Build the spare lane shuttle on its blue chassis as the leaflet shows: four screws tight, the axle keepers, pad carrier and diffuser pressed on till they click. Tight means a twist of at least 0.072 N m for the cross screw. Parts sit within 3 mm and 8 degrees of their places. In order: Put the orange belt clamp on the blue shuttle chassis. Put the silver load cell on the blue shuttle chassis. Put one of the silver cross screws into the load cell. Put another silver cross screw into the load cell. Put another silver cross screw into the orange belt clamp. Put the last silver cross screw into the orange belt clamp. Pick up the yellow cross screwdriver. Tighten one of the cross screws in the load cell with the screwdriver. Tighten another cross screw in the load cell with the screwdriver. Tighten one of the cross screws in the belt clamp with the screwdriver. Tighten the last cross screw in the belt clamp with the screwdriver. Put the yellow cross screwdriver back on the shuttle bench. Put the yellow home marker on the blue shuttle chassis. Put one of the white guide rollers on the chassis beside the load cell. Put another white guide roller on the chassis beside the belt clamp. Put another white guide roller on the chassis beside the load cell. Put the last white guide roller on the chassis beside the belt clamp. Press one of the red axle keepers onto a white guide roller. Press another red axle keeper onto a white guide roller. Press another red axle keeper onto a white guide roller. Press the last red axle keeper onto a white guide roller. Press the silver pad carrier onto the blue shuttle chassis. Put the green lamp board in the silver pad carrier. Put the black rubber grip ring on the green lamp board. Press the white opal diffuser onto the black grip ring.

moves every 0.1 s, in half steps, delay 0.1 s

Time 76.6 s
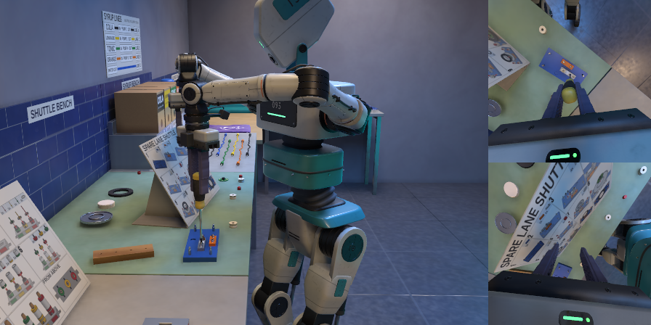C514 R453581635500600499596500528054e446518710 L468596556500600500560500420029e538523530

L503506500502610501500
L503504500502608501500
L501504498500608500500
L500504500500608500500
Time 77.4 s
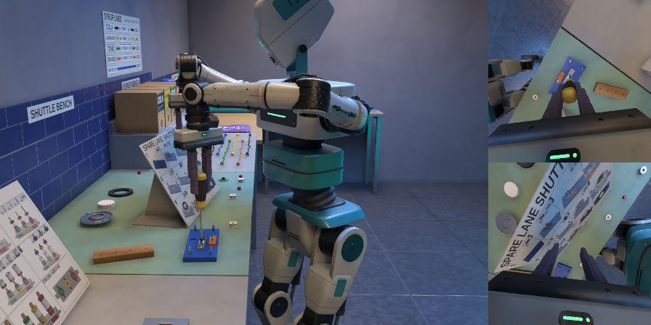C514 R453581635500600499596500528054e446518710 L469596555500600500417500444029e538529527

L500504500500610500500
L500504497501608498500
L500504497501608498500e500512497
L498504499501608498500
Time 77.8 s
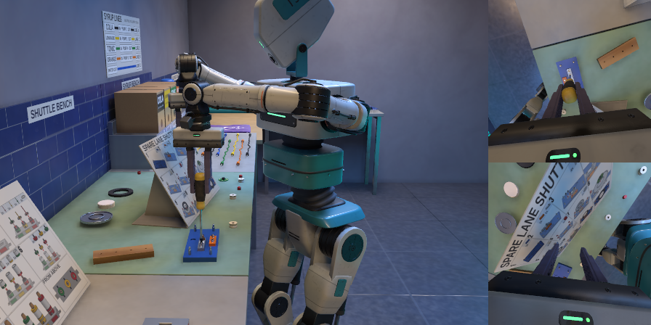C514 R453581635500600499596500528054e446518710 L468596555500600500402500522029e538532526

L500504500500608500500
L500504500500608500500e498508499
L498504499501602498500
L498498499501564498500
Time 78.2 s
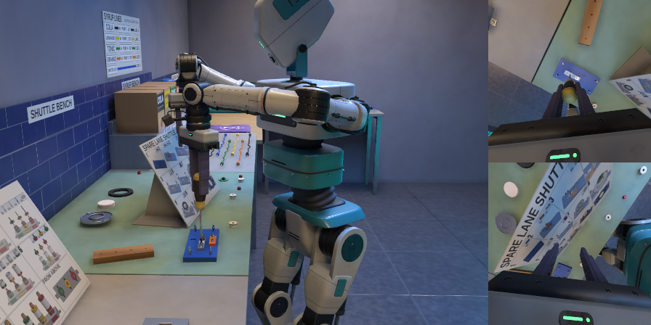C514 R453581635500600499596500528054e446518710 L468596555500600500448500585029e538534526

L500490500501514498500
L503490500500456500500
L502494501500410500500
L502498501500390500500e507484500
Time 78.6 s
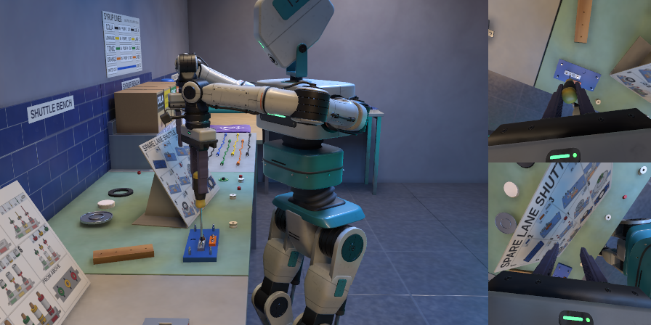C514 R453581635500600499596500528054e446518710 L468595555500600500443500582029e537534526

L502500501500388500500
L502500504500386500500
L500498503500386500500
L500498503500386500500
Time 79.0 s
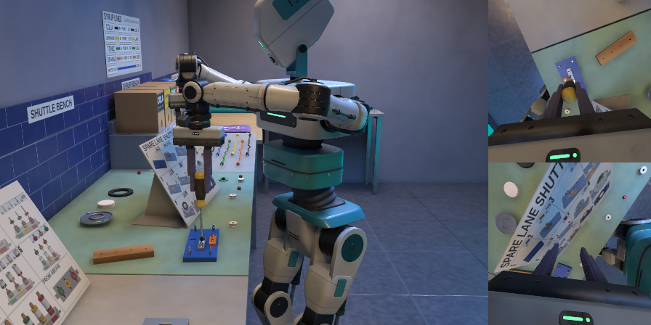C514 R453581635500600499596500528054e446518710 L469595555500600500401500510029e538531527

L500500503500386500500e502484504
L500500503500386500500
L499498502500386500500
L499500502500386500500
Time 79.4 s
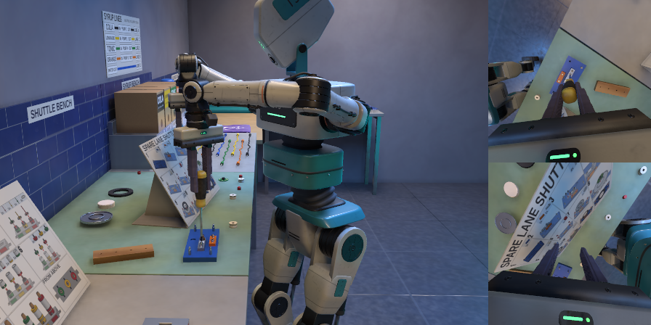C514 R453581635500600499596500528054e446518710 L469595556500600500428500431029e538528527

L497500500500386500500e500482507
L496500502500386500500
L497498500498386499500
L497498500498386499500
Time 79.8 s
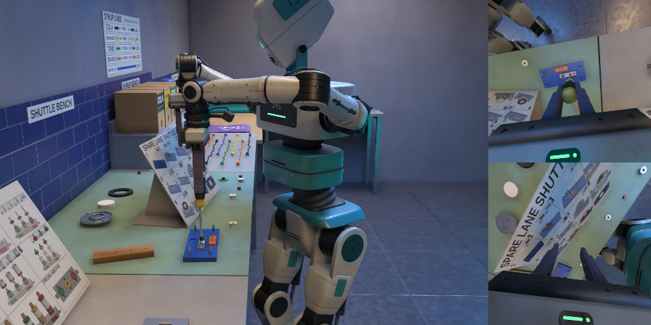C514 R453581635500600499596500528054e446518710 L468595556500600500505500400029e538525529

L497500500500386500500
L498500499500388500500e501478508
L498500499500388500500
L498498499498386499500
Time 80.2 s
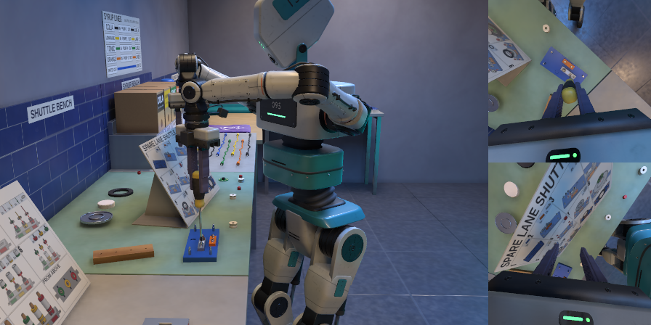C514 R453581635500600499596500528054e446518710 L468595556500600500579500439029e538522530

L501500498498386499500
L500498497500386500500
L500500497500394500500
L500508497500434500500
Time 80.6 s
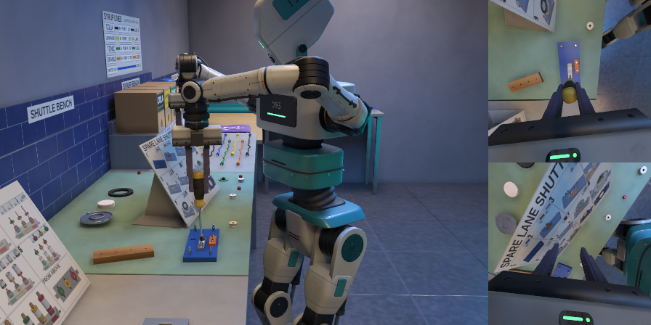C514 R453581635500600499596500528054e446518710 L467595555500600501598500520029e538518532

L500514500500476500500
L502510501
L500506500
L500506500
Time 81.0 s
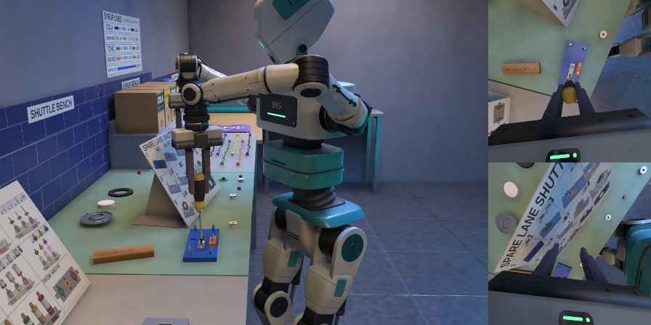C514 R453581635500600499596500528054e446518710 L467596555500600500592500539029e538517533

hold
L500506500500510500500
L499506502500550500500
L500506503500592500500e499512494
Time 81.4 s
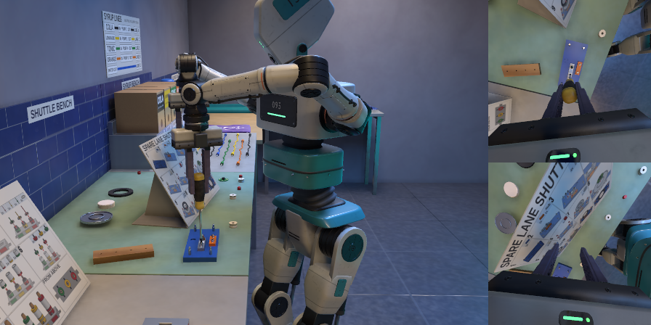C514 R453581635500600499596500528054e446518710 L467596555500600500595500532029e538517533

L502506501502612501500
L502506501502616501500
L502506501502616501500
L502506501502616501500
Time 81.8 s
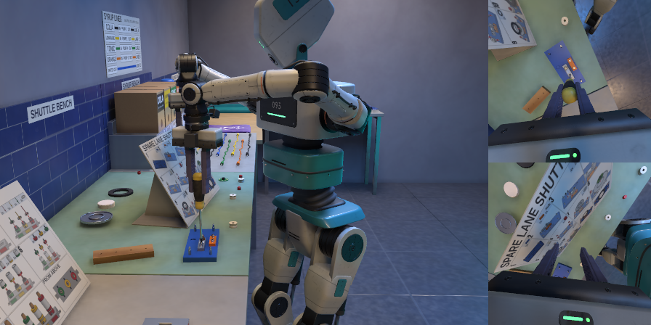C514 R453581635500600499596500528054e446518710 L468596556500600500588500453029e538521531

L502506501502616501500
L502506501502616501500e500514493
L502506501502616501500
L503506500502616501500
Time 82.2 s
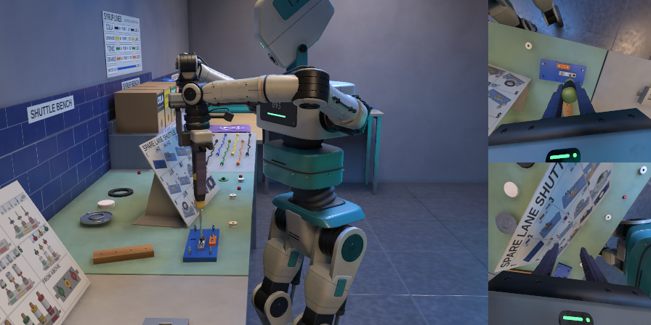C514 R453581635500600499596500528054e446518710 L468596556500600500522500402029e538524529

L503506500503616500500
L501506498503616500500
L501504498503616500500
L501504498503616500500e501512496
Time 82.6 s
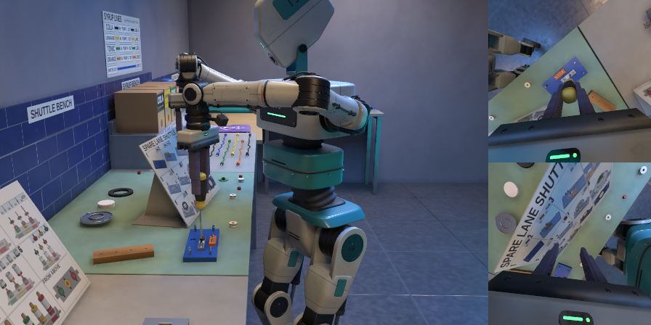C514 R453581635500600499596500528054e446518710 L468596556500600499440500420029e538528528

L501504498502616501500
L501504498502616501500
L501504498501618498500
L498504499501618498500
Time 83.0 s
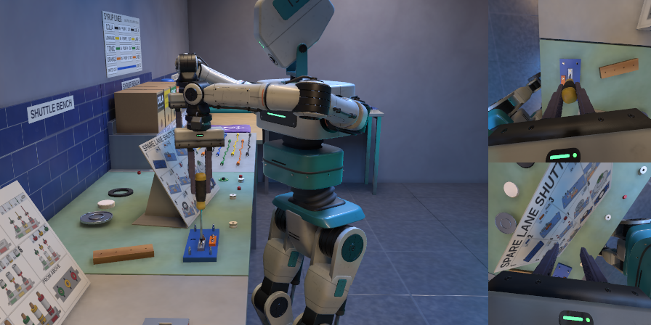C514 R453581635500600499596500528054e446518710 L469596555500600500400500493029e538531527

L498504499501616498500e498510499
L500504497503616500500
L498504499502616501500
L500504500500608500500
